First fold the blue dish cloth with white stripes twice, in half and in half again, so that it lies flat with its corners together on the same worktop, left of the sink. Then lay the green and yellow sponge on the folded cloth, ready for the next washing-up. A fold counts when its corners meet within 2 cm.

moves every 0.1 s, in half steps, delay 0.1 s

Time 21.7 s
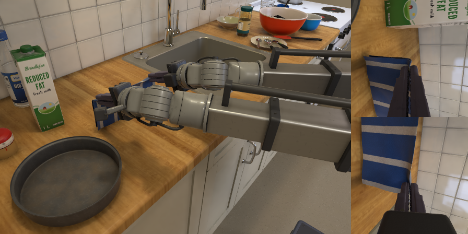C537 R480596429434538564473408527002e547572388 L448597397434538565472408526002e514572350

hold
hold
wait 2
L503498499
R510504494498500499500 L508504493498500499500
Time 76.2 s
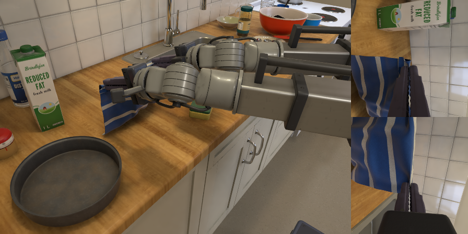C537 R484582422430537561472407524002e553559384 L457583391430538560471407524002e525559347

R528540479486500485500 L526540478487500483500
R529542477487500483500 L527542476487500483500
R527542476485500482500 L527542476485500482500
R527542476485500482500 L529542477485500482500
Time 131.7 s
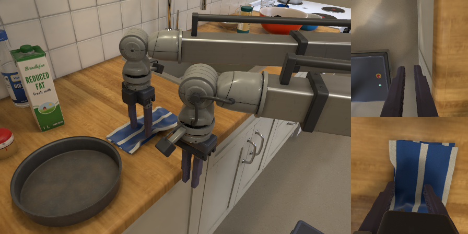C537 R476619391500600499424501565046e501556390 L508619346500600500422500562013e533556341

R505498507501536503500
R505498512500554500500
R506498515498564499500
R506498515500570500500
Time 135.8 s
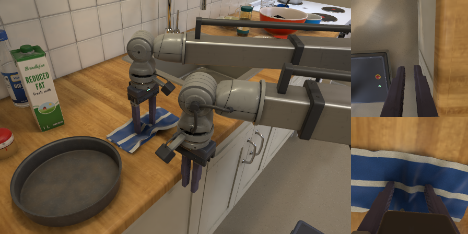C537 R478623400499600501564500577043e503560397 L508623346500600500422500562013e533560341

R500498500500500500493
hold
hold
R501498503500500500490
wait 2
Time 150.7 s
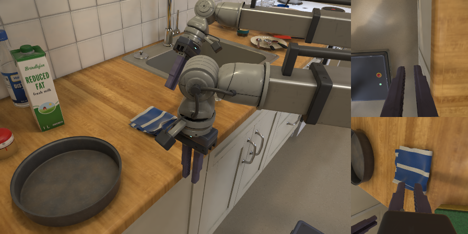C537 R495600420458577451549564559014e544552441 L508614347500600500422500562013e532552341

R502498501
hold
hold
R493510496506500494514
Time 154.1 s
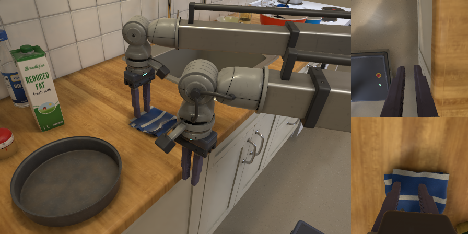C537 R475617409500600500566500576028e500554406 L508617346500600500422500562013e533554341

R503508499 L502508501
R502508501 L502508501
R502508501 L502508501
R502508501 L502508501
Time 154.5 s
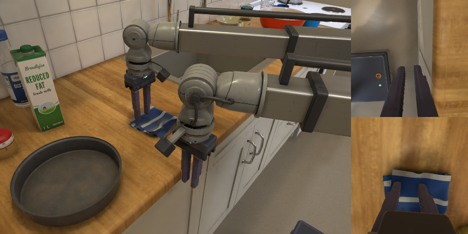C537 R475619409500600500566500576028e500556406 L508619346500600500422500562013e533556341

R502508501 L502508501
R502508501 L502510501
R502508501 L502508501
R502508501 L502508501
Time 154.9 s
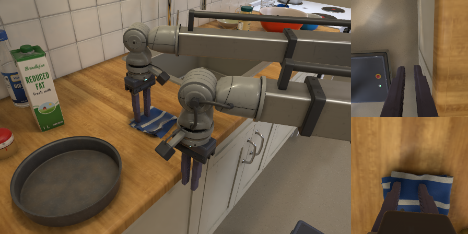C537 R475622409500600500566500576028e500559406 L508622346500600500422500562013e533559341

R502508501 L502508501
R502508501 L502508501
R502496501e500498500 L499496502e500498500
hold
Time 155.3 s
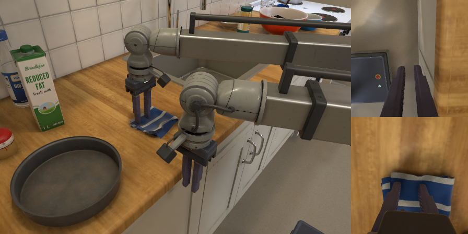C537 R475622409499600500566501576028e500560406 L509622346500600501422499562013e532560341

L496496503
hold
hold
R502498501500500500490
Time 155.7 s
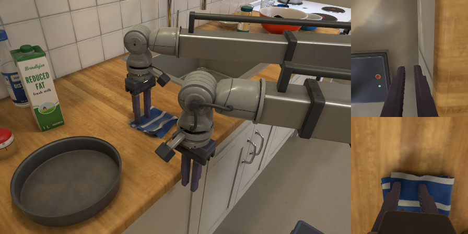C537 R475622409500600500566500576028e500559406 L508622346500600500422500562013e532559341

R502498501500500500490
R502498501500500500490
hold
hold
hold
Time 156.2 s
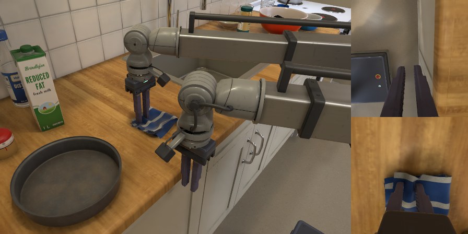C537 R475622409500600500566500576018e500559406 L508622346500600500422500562013e532559341

R502498501500500500494 L502498501
hold
R502498501500500500495
hold
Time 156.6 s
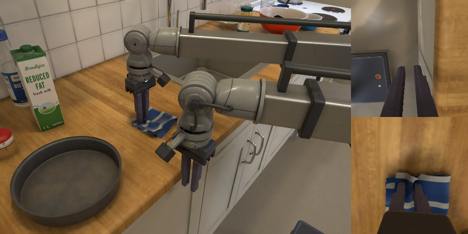C537 R475622409499600500566500576009e500559406 L508622346500600500422500562013e533559341

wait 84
R502492501 L502492501
R502484501e497486501 L502484501e500486500
R502480501e497482501 L502480501e500482500
hold
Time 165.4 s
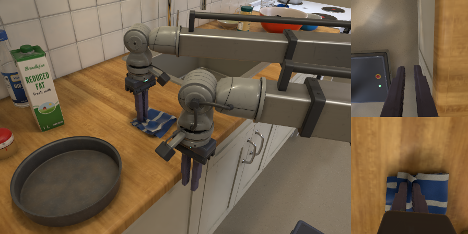C537 R475621409500600500566500576008e500557406 L508620346500600500422500562013e533557341

hold
hold
R505498496
R509496492
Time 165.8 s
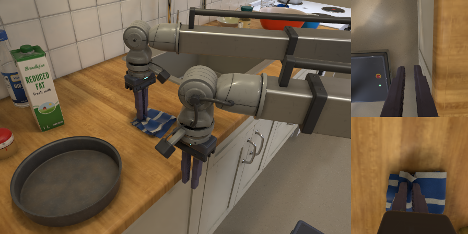C537 R475620409500600500566500576008e500557406 L508620346500600500422500562013e533557341

R511496488
R509496489
R507498492
hold
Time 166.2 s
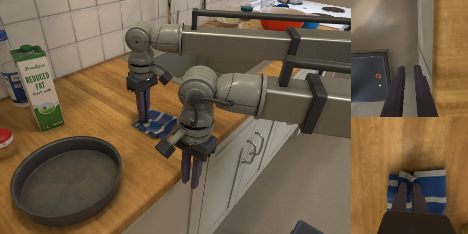C537 R476620407500600500566500576008e502557404 L508620346500600500422500562013e533557341

hold
hold
R497498505
R494496510501500498500
R493498512
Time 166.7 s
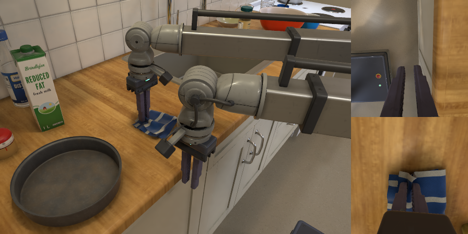C537 R476620407500600500566500576008e501557404 L508620346500600500422500562013e533557341

R493498512
hold
hold
hold
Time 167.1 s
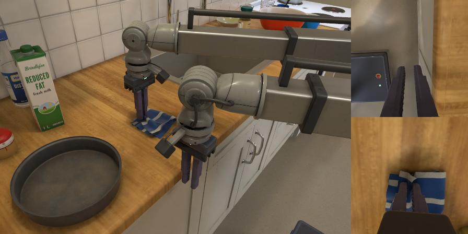C537 R475620409500600500566499576008e499557406 L508620346500600500422500562013e533557341

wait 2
R502500501 L502500501
R502502501 L502502501
R502504501 L502504501
R502504501 L502504501
R502506501 L502506501
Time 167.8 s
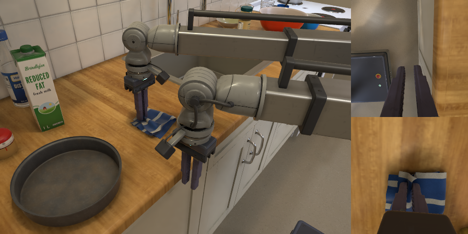C537 R475620409500600500566499576008e500558406 L508620346500600500422500562013e533558341

R502506501 L502506501
R502506501 L502508501
R502508501 L502508501
R502498501e500500500 L502498501e500500500
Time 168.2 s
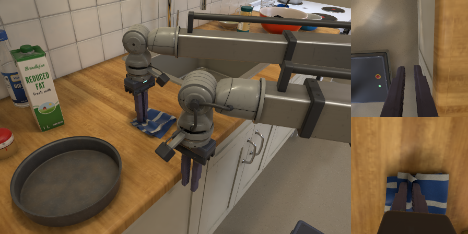C537 R475622409500600500566499576008e499560406 L508622346500600500422500562013e532560341

hold
hold
hold
hold
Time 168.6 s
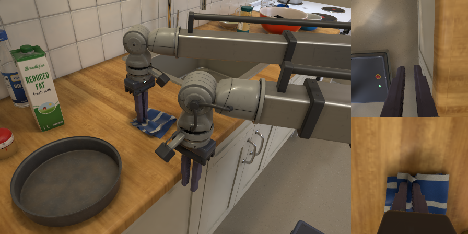C537 R475622409500600500566500576008e500559406 L508622347500600500422500562013e533559341

hold
hold
hold
hold
hold
R502498501500500500508
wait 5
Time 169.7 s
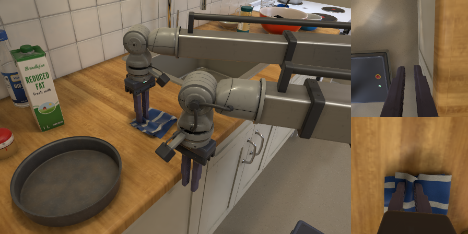C537 R475622409500600500566500576015e500559406 L508622347500600500422500562013e533559341

R500498500500500500509
hold
hold
hold
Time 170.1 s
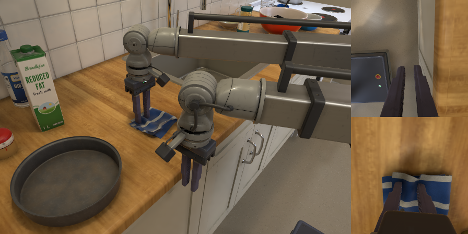C537 R475622409500600500566499575024e500559406 L508622347500600500422500562013e533559341

R500498500500500500510
hold
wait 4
R502494501 L502494501
R502484501e500486500 L502484501e500486500
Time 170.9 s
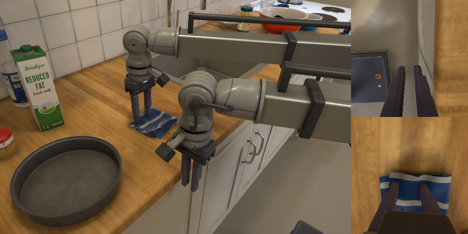C537 R475622409500600500566499575033e500559406 L508622347500600500422500562013e533559341

R500472500e500476500 L502472501e500476500
R503470499e500474500 L502470501e500474500
R503480499
hold
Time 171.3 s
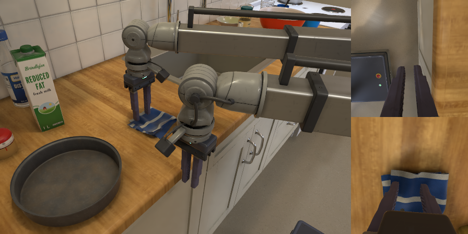C537 R475618409500600500566499575034e500555406 L508618347500600500422500562013e533555341

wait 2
R502496501
hold
R501496498500508500511
R501496494500524500500
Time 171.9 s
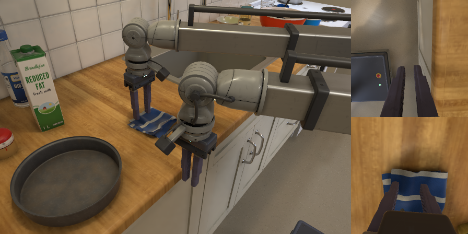C537 R475618409500600501566499575034e500555405 L508618347500600500422500562013e533555341

R501496489500542500500
R500496484498558499500
R499496481498566499500
R500496479500570500500
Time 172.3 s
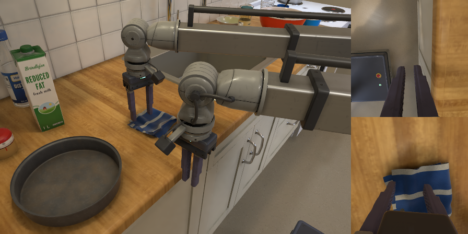C537 R475618407501600500583499556045e499555404 L508618347500600500422500562013e533555341

R500496479500568500500
R500496479500570500500
R498496478499570497500
R500496479499570497500
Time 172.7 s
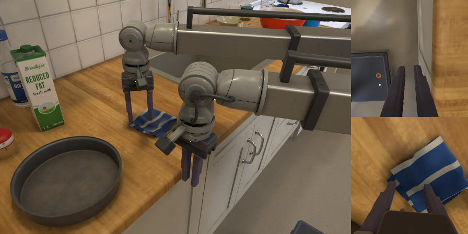C537 R474618402501600500599499512045e499555400 L508618347500600500422500562013e533555341

R502496480501564498500
R503496486500552500500
R503496490500536500500
hold
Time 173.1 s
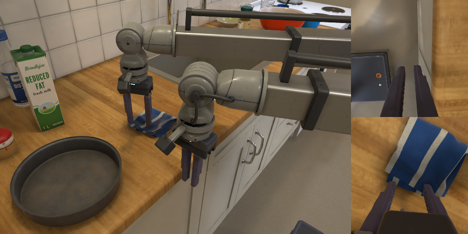C537 R474618398502600499594498465045e498555397 L508618347500600500422500562013e533555341

hold
hold
R500496500500500500500
R498496499
R498496499
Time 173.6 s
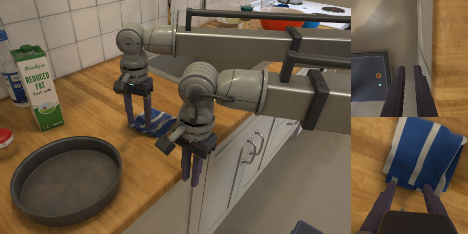C537 R474618398502600499592497461045e498555397 L508618347500600500422500562013e533555341

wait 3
R502498501
L502498501
R502500501 L502500501
R502502501 L502502501
R502504501 L502504501
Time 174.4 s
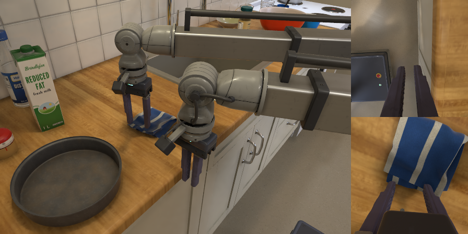C537 R473618398502600499592497461045e497556397 L508618347500600500422500562013e533556341

R502506501 L502506501
R502506501 L502506501
R502506501 L502506501
R502506501 L502506501
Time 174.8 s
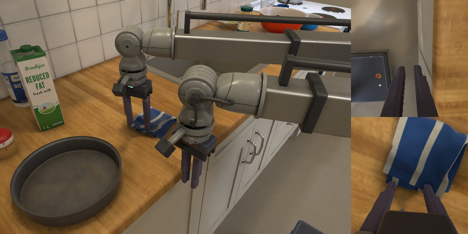C537 R473620398502600499592497461045e497557397 L508620347500600500422500562013e533557341

R502508501 L502508501
R502508501 L502508501
R502508501 L502508501
R502508501 L502508501
